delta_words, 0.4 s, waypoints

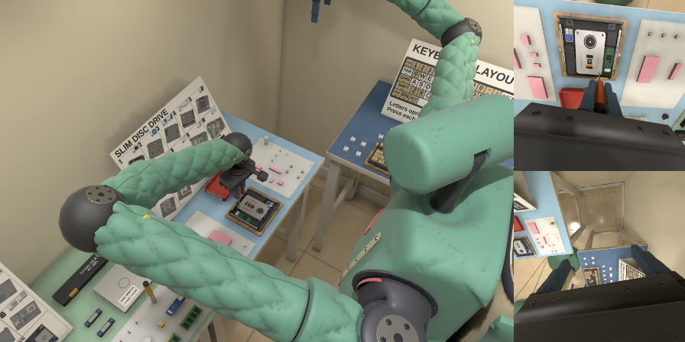R 215 753 1288, 0 100 0, 44 0 90, 110. L -52 1079 782, 0 100 0, -66 0 -75, 15. Camera 1978, 0 78 63, 100 0 0

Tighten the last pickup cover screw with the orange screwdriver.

R right 0 L down 1 near 1 cw 44 close 7
